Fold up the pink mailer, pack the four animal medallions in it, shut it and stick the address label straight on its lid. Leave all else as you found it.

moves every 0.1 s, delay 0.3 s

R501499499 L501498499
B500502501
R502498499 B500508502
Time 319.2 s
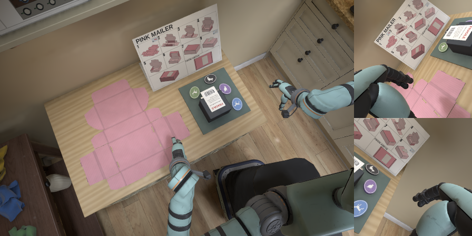C574 R594700324500600500478500598081t513490603i518589604m503589605e673653315 L497701269500600500522500403080t513510603i518411604m503411605e500694182

B500517504
B501525507
B501533509
B501540511
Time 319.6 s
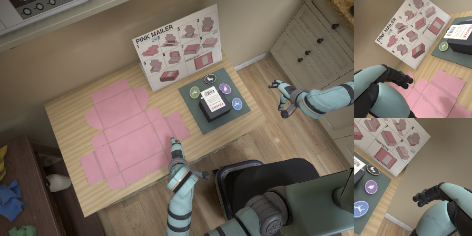C574 R592700323500600500478500597081t513490603i518589604m503589605e671653315 L495701268500600500523500403080t513510603i518411604m503411605e499694181

B501547513
B501553514
B500558516
B500561517
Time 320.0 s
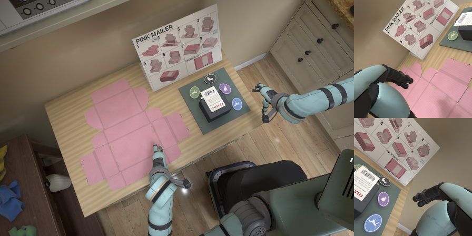C574 R573700319500600500475500597081t513490603i518589604m503589605e655653313 L478701260500600500526500403080t513510603i518411604m503411605e487694175

B501565518
B501568518
B501569518
B501569519
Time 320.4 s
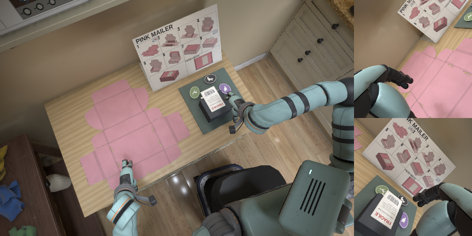C574 R543700310500600500470500595081t513490603i518589604m503589605e627652308 L451701247500600500530500405080t513510603i518411604m503411605e465694163

B501568519
L503498499 B501566518
B500563517
B500559516
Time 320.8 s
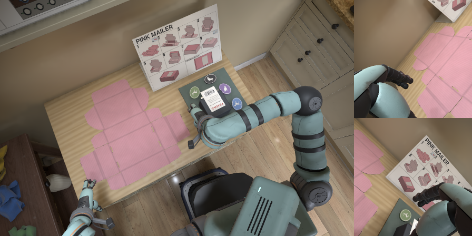C574 R508700298501600500464500593081t513490603i518589604m503589605e592653301 L419701230500600500536500407080t513510603i518411604m503411605e439694147

B501554515
B501549513
B501542511
B501535510
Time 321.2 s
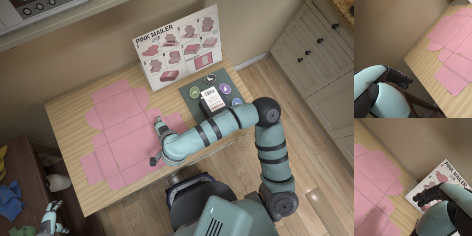C574 R478700286501600500460500592081t513490603i518589604m503589605e561653293 L393701213500600500541500409080t513510603i518411604m503411605e416693131

B500528508
B500520505
B500511503
hold
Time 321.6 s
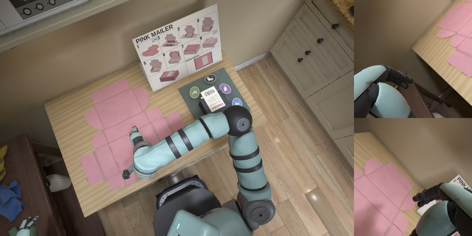C574 R458700277501600500457500590081t513490603i518589604m503589605e540653287 L376701202500600500544500410080t513510603i518411604m503411605e400693119

hold
hold
R500499499
hold
